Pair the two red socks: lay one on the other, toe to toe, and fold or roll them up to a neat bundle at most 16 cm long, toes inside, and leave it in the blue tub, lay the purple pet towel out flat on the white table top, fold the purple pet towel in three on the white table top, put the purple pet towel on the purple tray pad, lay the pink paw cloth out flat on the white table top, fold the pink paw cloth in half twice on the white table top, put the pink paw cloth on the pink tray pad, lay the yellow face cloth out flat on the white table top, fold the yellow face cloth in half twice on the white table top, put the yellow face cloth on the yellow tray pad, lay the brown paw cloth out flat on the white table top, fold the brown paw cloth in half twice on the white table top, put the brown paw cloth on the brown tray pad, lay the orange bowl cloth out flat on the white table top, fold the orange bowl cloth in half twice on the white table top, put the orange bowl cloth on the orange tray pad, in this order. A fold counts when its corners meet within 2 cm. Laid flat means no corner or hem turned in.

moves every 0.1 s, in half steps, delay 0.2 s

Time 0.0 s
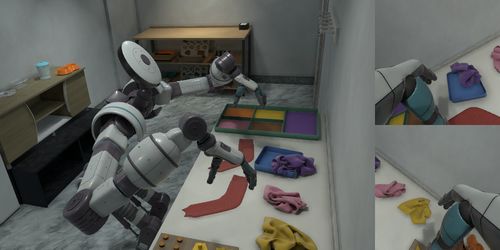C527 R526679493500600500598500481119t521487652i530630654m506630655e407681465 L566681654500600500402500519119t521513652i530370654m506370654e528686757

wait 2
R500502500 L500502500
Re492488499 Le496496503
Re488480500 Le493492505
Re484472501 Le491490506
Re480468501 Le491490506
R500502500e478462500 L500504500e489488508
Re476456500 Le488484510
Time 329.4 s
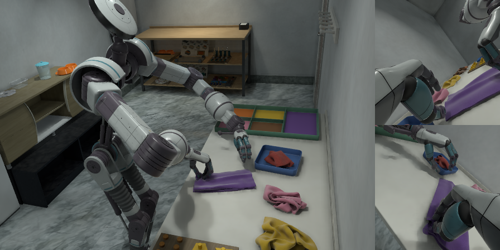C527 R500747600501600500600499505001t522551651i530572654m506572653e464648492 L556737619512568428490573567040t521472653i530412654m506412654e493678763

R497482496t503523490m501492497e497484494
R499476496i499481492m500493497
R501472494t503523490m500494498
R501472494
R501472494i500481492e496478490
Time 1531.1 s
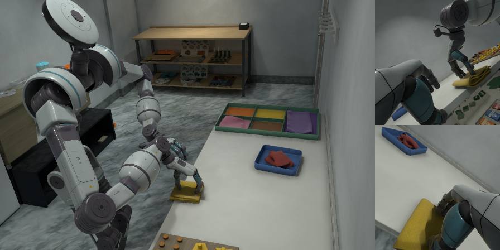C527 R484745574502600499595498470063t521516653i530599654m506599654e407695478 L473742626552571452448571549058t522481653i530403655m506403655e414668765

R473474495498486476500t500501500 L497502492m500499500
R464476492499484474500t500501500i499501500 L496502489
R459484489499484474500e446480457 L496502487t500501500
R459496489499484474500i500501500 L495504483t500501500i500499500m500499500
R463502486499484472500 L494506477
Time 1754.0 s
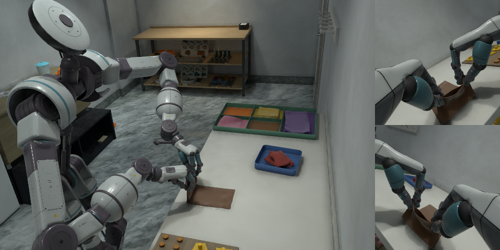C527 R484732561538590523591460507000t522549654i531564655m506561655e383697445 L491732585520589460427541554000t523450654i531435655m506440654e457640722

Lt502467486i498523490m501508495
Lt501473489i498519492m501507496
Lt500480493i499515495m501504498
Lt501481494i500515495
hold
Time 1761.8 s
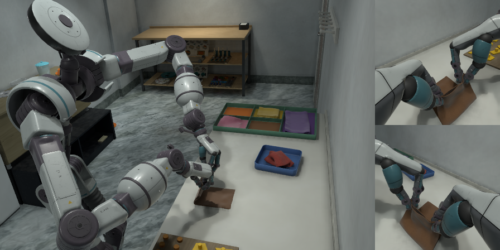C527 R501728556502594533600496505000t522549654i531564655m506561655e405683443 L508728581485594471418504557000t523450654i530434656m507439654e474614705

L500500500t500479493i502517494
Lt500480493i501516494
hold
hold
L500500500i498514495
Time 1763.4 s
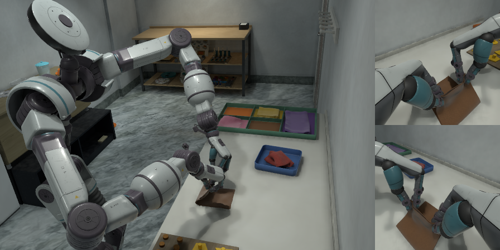C527 R512730553486592537599512506000t520547654i529563655m505561655e414679446 L518730577469592475419488557000t524451655i531434656m506440654e485598681

R518508497503502508500 L519510495503500508500t499486496i499511496m501502499
R516510497501500508500 L518510497501500508500t499489497i499510497m501501499
R521514494502500510500t503517495 L522514496502500510500
R527520493504500513500i500491497 L527520493504500513500e498582525
R529526491505500515500 L529528491505500515500e499592518
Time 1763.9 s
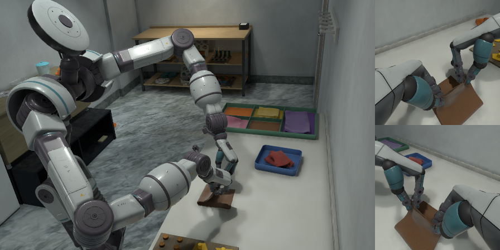C527 R516733551479590539598520505000t520547654i529563655m506561655e418679449 L523733576461589477420480556000t523451655i530433656m506440654e486606681

R529530491505500515500 L527530493505500515500t499488496i499511496e499586508
R523530492505500515500 L522530496503500516500t499489497
R517526495504500511500 L517526495502498512500i500510497
R511522496501500508500 L511524496501498508500
R508520497501500506500 L508518497501500506500
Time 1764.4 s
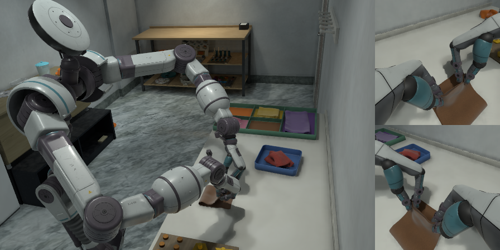C527 R523739550467584543594533507000t520547654i530564655m506562655e424680454 L529740574449584481424466555000t523450655i530433656m506439654e487626682

R506510497 L504510497
hold
hold
hold
hold
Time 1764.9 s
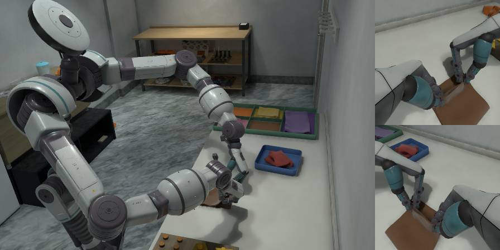C527 R524743549464582544593537507000t520547654i530564655m506562655e425681456 L531743574446582481425463555000t524451655i531433656m506439654e487629680

R500502500 L502502502
R502504502500500502500 L504504501
R502506502 L504506501502500502500
R502508502500500502500 L504506501
R502510502 L506506501500500502500
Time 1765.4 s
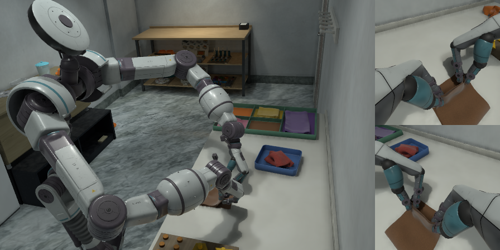C527 R524743549464582544593537507000t520547654i530564655m506562655e426681456 L531744574446582482425463555000t524451655i531433656m506439654e487630679

R502510502500500502500 L507508503
R502508502 L505508503
R504508501 L505508503
R502508502 L502506502
R500506500 L500506502
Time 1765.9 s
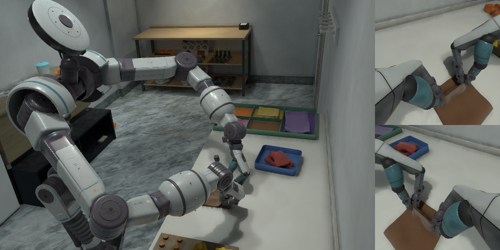C527 R525745550463582544592538507000t520547654i530564655m506562655e426682458 L532745574445581482426462555000t524451655i531433656m506439654e487632679

L500502500
hold
hold
hold
Lt498489496
Rt502511496i500495497m500498498 Lt498493497i499506498m500499500
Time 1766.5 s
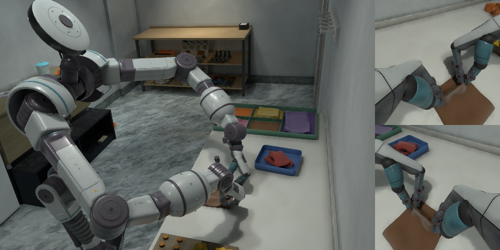C527 R525746550463582544592538507000t520547654i530564655m506562655e426682458 L532746574445581482426462555000t524451655i531433656m506439654e487632679

Rt502503498i500502499m500505499 Lt498500498i499500499m500493500
Rt501497499i500506499m500510500 Lt498504498i499493499m500489500
Rt501498499m501510500 Lt499504498i499491500m500489500
Rt502497500i500511499 Li499488499m500494500
Rt501498500i500508499m500502500 Li500496499
Ri500503500 Li500501499
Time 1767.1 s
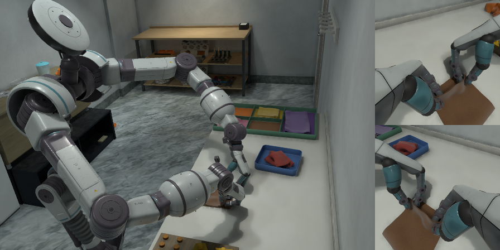C527 R525746550463582544592538507007t521544653i530570654m506572654e426682458 L533746574445581482426462555009t522456653i530427655m506428654e487632679

Rt500498500i500501500m500502500 Lt500502500i500501499m500497500
Rt500496500i500502501m500504500 Lt500504500i500498500m500496500
L500498500
R500498500t500498500
Rt500498500i500502500m500502500 Lt500502500i500498500m500498500
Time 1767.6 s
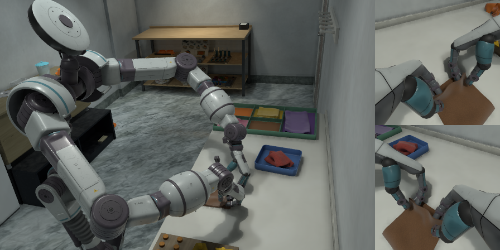C527 R525746550463582544592538507015t521540653i530575655m506576654e426682458 L532746574445581482426462555015t521460653i530424654m506424654e487632679

R502498500t500496500i500504500m500504500 L502498500t500503500i500496500m500496500
R502498500t500498500i500502500m500501500 L504496499i500498500m500498500
R504494499t500496500i500504500m500504500 L504496499t500504500i500496500m500496500
R506494499 L504496499i500498500
R506496499 L506496497
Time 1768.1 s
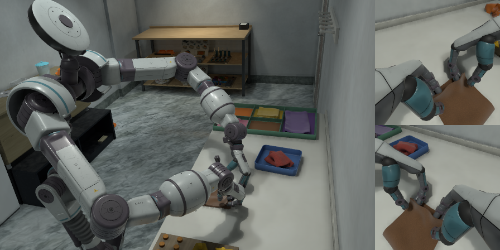C527 R525746550463582544592538507021t521537653i530579655m506579654e426682458 L533745574445581482426462555022t521463653i530421655m506421654e487632679

R506496497 L506494497
R507496495 L508496499
R511496494 L512496500
R513498496e509490503 L514500500e504498489
R515498495 L516500499
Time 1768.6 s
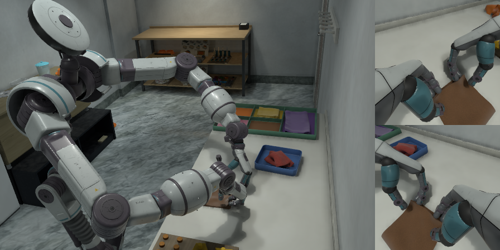C527 R527744549463582544592538507027t521535653i530581655m506582654e428681458 L535744574445581482426462555026t521465653i530419654m506418654e487632678

R517496493 L518496497
R517496491 L517496495
R519492493 L520492497
R519486493 L522488496
R517484491 L522484500
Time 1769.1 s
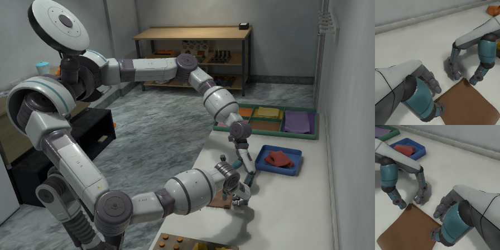C527 R532743547463582544592538507027t521535653i530581655m506582654e430679460 L540743573445581482426462555026t521465653i530419654m506418654e488633675

R516478485 L521480503
R511474484 L517474507
R506472485 L514472510
R502476487 L510474510
R500480490 L506480509
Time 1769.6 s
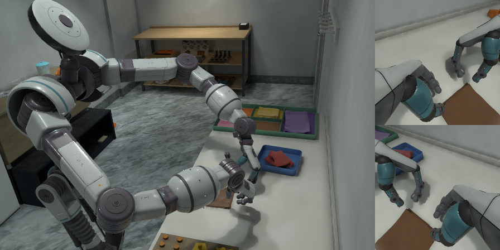C527 R535737543463582544592538507027t521535653i530581655m506582654e432677459 L545738574445581482426462555026t521465653i530419654m506418654e488631675

hold
hold
hold
L500500500
R500498500t500499500i500501500m500501500 L500498502i500499500
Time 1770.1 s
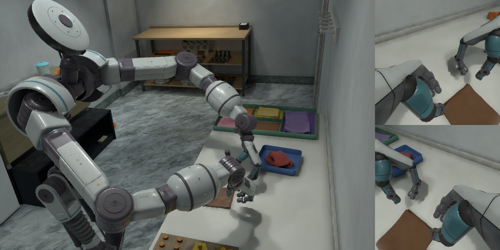C527 R535735542463582544592538507027t521535653i530581655m506582654e432676458 L545735575445581482426462555026t521465653i530419654m506418654e488630676

R498496500499494496500 L498490511499500496500e496484513
R496494501499488494500t500498500i500502500m500501500 L496482521499500492500t500502500i500498500m500498500
R492490503498482490500t500498500i500502500m500502500 L493472532496500487500
R489490508498476488500 L489468541495500483500t500503500i500498500m500498500
R488490510498472486500t500497500i500503500m500503500 L484466547494500479500i500498500m500498500
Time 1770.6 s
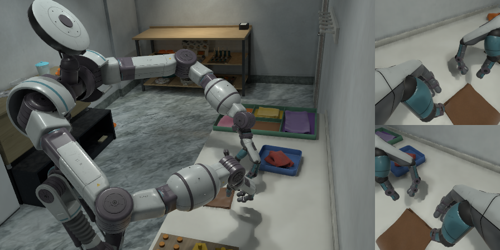C527 R535734542463584540593535514030t521533653i530583655m506583654e431675458 L545732579449584481424467555029t521467653i530417655m506417654e486626682

R488490512497470484500t500498500i500501500m500501500 L482464548492500477500t500502500i500498500m500498500e466458571
R486494513497470484500t500496500i500504500m500504500 L478476546492500477500i500498500m500498500
R484498513497470484500t501498500i500501500m500501500e499496494 L477482543494500479500t500502500i500498500m500498500
R484498515497470484500t501496500i500504500m500504500 L473490543494500479500i500498500m500498500e458490564
R485500519497470484500t500499500i500501500m500501500 L471490544492500479500t501503500i500498500m500498500e451506571
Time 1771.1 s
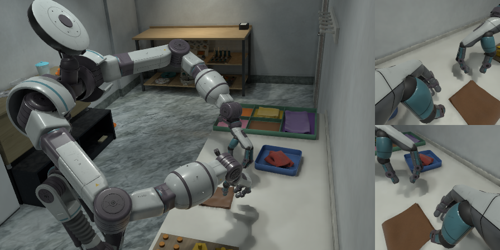C527 R531732545466590528590522538037t521529653i530587655m506587654e431675456 L541725591468592476419486556034t521469653i530415655m506414654e477616699

R484500525498470486500t500496500i500504500m500504500 L465492545492500479500i500498500m500498500e446518574
R482502527498470486500t500498500i500501500m500501500 L463496545492500479500t500503501i500498500e442526575
R484498527497470484500t500495500i500504500m500504500 L461494543492500477500i500498500m500498500
R482502525497470484500t500499500i500501500m500501500 L456496542494500479500t500502500i500498500m500498500
R482502527497470484500t500496500i500504500m500504500 L452496537494500479500t500502500i500498500m500498500
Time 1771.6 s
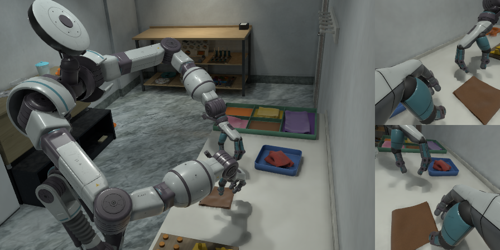C527 R527733550473595517579511561044t521526653i530590655m506590654e431676457 L533723602487595470418507556041t521473653i530411655m506411654e463621719

R484504527498470486500t500499500i500501500m500501500 L450500537494500477500t500501500i500499500m500499500
R482506527496470487500t500496500i500504500m500504500 L445504536492500477500t500502500i500498500m500498500e417548561
R484506527496470487500t500499500i500501500m500501500 L445506534492500477500i500499500m500499500e418540553
R486504523498476488500t500496500i500504500m500504500 L448506527492500479500t500502500i500498500m500498500
R487506518499482492500t500496500i500504500m500504500 L453510522495500481500e435536536
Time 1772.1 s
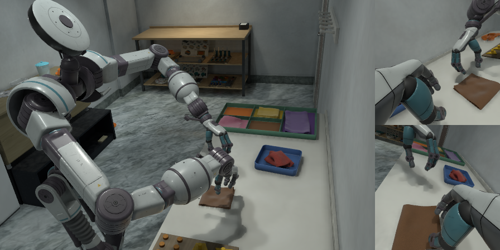C527 R523734557483598508560504580052t521522653i530594655m506595655e432676459 L520722611507593465421527555046t521475653i530409655m506409654e442633735

R487510517499486494500 L456514518495502483500
R491508516499486492500t500499500i499500500m501500500 L458510515495502483500i500499500m500499500e446526526
R493502515499484492500t500498500i500502500m500502500 L456508518495500483500t500502500i500498500m500498500
R489508516499484492500i500502500 L452514518495500483500e449516521
R489512516499486492500 L448518519493500483500i500499500m500499500
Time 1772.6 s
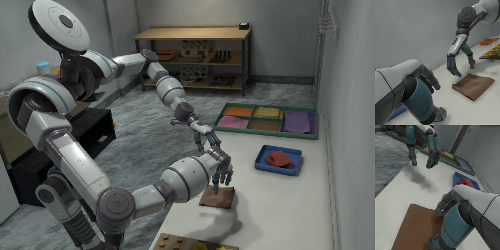C527 R521735561490599505549501587059t521518653i530597655m506598655e432678460 L510724616521590461427541554049t521476653i530407655m506407654e429639742

R491510516499486492500 L450514517493500483500t500501500i500499500m500499500
R492512514499484492500t500498500i500502500m500502500 L446518517495500481500t501502500e458504515
R492514510499482492500 L444522518494500479500
R493514507499482492500m500501500 L442522516494500479500t500501500
R495516507499486494500 L434530515495500483500t500501500i500499500m500499500
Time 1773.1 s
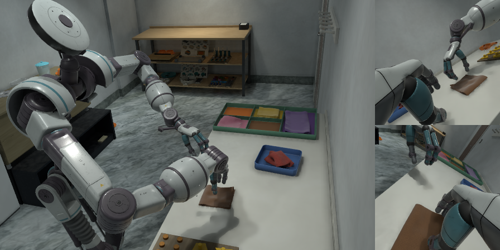C527 R518738565497600502534499594065t521516653i530601655m506601655e432679462 L496728621537582456435556552053t521479653i530405655m506405654e414642747

R498520502499492496500 L426538517495500483500
R500522500 L427548515495500485500
R500522500 L433552514496500487500
R500518502 L447548511496502490500
R500514500 L459540509497502492500
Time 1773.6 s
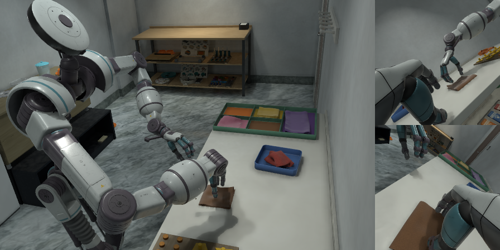C527 R518743566500600502527498596066t521515653i530601655m506601655e432681463 L478737625549574453445568549055t521480653i530405655m506404655e409645748

R500514500 L478524504
R500518498 L492512501
R500518500 L500502500
R500514500e502498500
R500510500
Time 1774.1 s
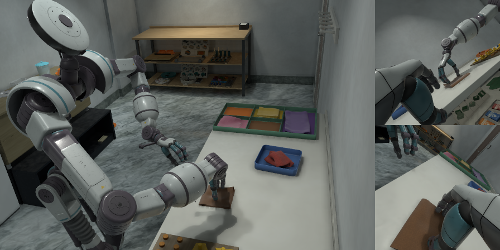C527 R518747566500600501528499596066t521515653i530601655m506601655e431683464 L473742626551571452448570548055t521480653i530405655m506404655e408648748

R502506500
R500506500
R500502500
hold
hold
R500502500t501499501
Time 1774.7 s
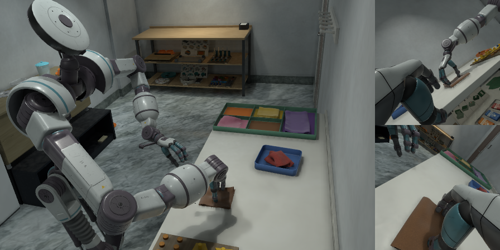C527 R518749566500600501528499596066t521515654i530601655m506601655e431683464 L473742626551571452447570548055t521480653i530405655m506404655e408648748

hold
R498502500
R496502501
R494504501
R490504502500502500500t501500500
R486504502500508500500
R484502503500514500500
R482502503500516500500
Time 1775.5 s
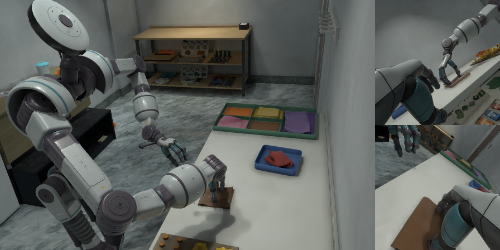C527 R516749566500600501529499596066t521515654i530601655m506601655e431683464 L473742626551571452447570548055t521480653i530405655m506404655e408648748

R479504506502518500500t502500499
R477502506502520500500
R477502506502522500500
R477502508500524500500
R475502506500524500500
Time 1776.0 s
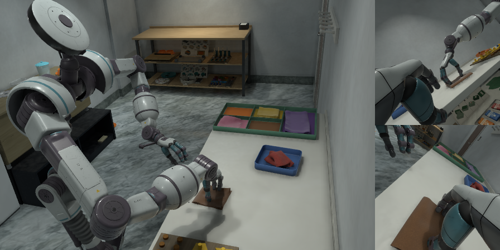C527 R511749567501600501544499590066t522515653i530601655m506601655e426685460 L472742626551571452447570548055t521480653i530405655m506404655e408648748

R475502506500526500500m501500500
R475502506500526500500
R473502507500528500500t501500501
R475502506500528500500
R477502506500530500500
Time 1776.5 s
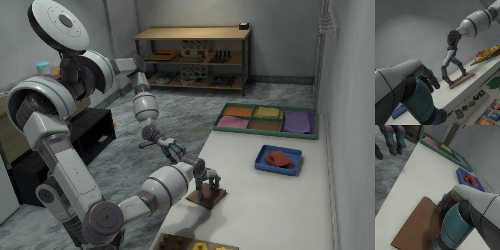C527 R505749569501600501565499576066t522515653i530601655m506601654e418691458 L473742626551571452447570548055t521480653i530405655m506404655e408648748

R477502508500530500500
R479502508500530500500t500499500m499500500e477528510
R481502505500530498500
R483502505500530498500
R485502505500532500500
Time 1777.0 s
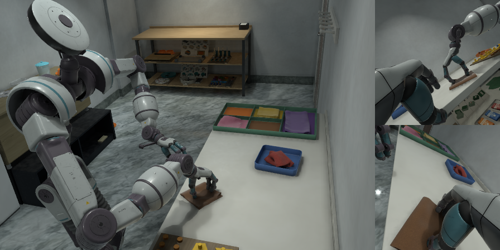C527 R499749570501600501583499556066t522515653i530601655m506601654e412698460 L473742626551571452447570548055t521480653i530405655m506404655e408648748

R489502504498532500500
R490502504498532498500
R494502503498530498500
R496502503500530500500
R498502502500530500500e495522527
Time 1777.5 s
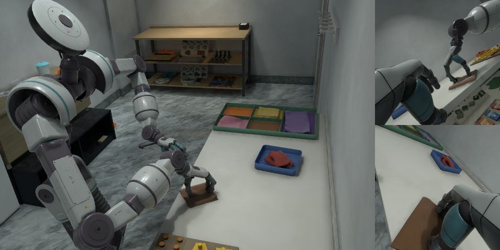C527 R496749571501600501595499530066t521515653i530601655m506601654e407706467 L473742626551571452447570548055t521480653i530405655m506404655e408648748

R498502502498530500500t501500500
R500502500498528498500
R498502502498528498500
R494502503498526500500
R490502504498526500500
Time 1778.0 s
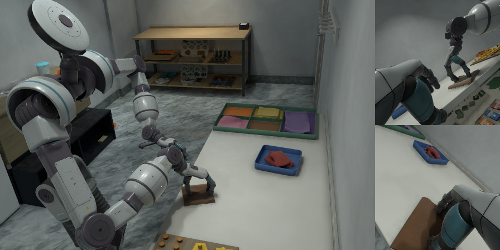C527 R496749571501600501600499504066t521515653i530601655m506601654e405712474 L473742626551571452447570548055t521480653i530405655m506404655e408648748

R489502504500524500500
R485502505500524500500
R483502505498522500500e496516525
R481502505498520500500
R481502505498518500500
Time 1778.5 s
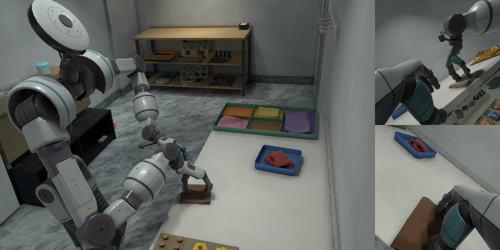C527 R493749572501600501598499483066t522515653i530601655m506601654e403717481 L472742626551571452447570548055t521480653i530405655m506404655e408648748

R481502505498516500500
R481502505498510500500
R481502505498506500500
R483502505m501500500
R483502505
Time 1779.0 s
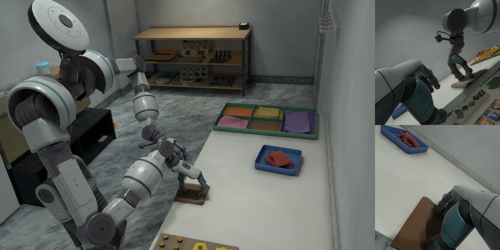C527 R488749573501600500596499471066t522515653i530601655m506601654e401720486 L473742626551571452447570548055t521480653i530405655m506404655e408648748

R487502504500500500500
R489502504
R492502503
R494502503m499500500
Rt500499500
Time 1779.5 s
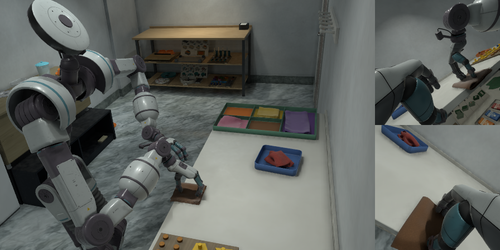C527 R485749574501600500596499470066t522515653i530601655m506601654e399721486 L473742626551571452447570548055t521480653i530405655m506404655e408648748

R498502500
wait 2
R500490500e508496497
R498478500500498498500t499499500 Lt500501500i500499500m500499500
R494468499500494490500
R486466498499490484500t499500500 L499500496
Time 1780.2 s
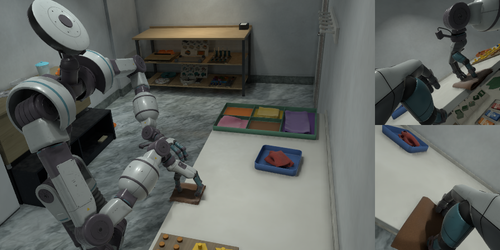C527 R484748574501600500596499471066t522515653i530601655m506601654e400721486 L472742626551571452447570548055t521480653i530405655m506404655e408648748

R473466495498488478500t500501500i500499500m500499500 L499500492
R464470492498486474500e467486449 L496502489
R459482489500484474500t500504500i500498500 L496504487
R459492489500484474500t500501500i500499500 L495504483
R459502489500484474500 L494504477
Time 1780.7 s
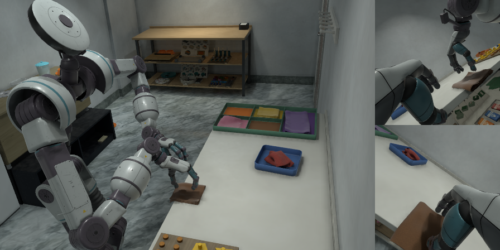C527 R480740574517599499596484479066t521515653i530601655m506601654e396719478 L472742625551571452447570548057t521480653i530404655m506403655e408649748

R463504486499484472500t501500500i500499500 L493504471
R463508484499482472500t501500500m500499500e445476438 L490506465
R462510482500482474500t501500500 L489508459t500501500i500499500e514534485
R464514482500484474500t499500500 L488510455
R465514484500484474500t499500500 L490508451m500499500
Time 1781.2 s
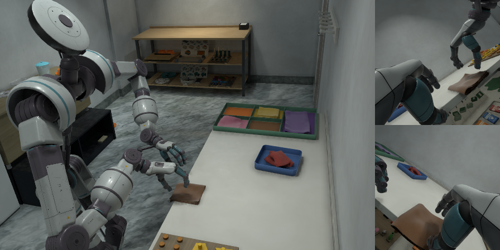C527 R471739570540591502591460494063t522516653i530599655m506600654e382714463 L471744618551571452447570548057t521480653i530404655m506403655e410654746

R463518486500484474500 L488510451
R463522488500484474500 L487510449t500501500i500499500m500499500
R466528490500486476500t500501500i500499500m500499500e456474471 L487512447
R468532491498486478500 L487512447
R475530494499490484500 L489510457
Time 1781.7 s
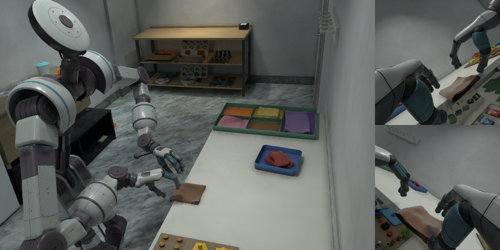C527 R461743567562578509578438508063t521517653i530599655m506599654e365707450 L467747604551571452447570548059t521481653i530403655m506402655e413668739

R481526495500492490500 L491508469
R491512497501496494500 L497502482
hold
R500502500
hold
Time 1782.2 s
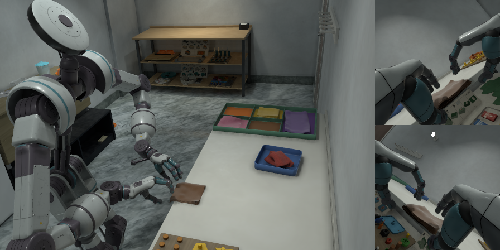C527 R456748565569571513570430513061t521517653i530598655m506599654e360705448 L465748596551571452447570548059t521482653i530402655m506402655e414674736

R502502502 L500502498t500501500i500499500m500499500
R509506507 L505508491e511510492
R518514511i500501500 L509514482
R522518512 L512518478
R524516512t500499500m500501500 L514516475t500501500m500499500
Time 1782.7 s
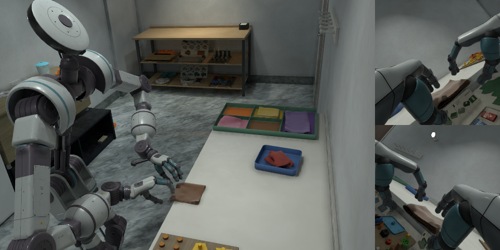C527 R458750567569571513570430513061t521517653i530598655m506599654e362707450 L466750594551571452447570548061t521482653i530402655m506402655e415676734

R522518512 L512518476
R522516512 L512516478
R525512504e520502509 L520512484
R528508497 L524508488
R529504493 L527506493
